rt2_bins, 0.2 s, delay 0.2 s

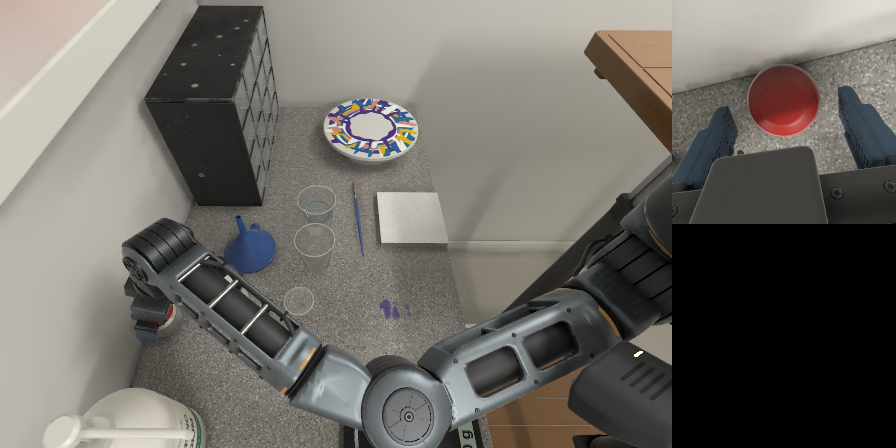R 1073 -5 975, 40 -1 -92, -6 -100 -1, 88. Camera 754 230 1556, 0 -59 -80, -100 -1 0

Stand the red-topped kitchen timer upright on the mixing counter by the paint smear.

0 131 128 118 128 128 126 33
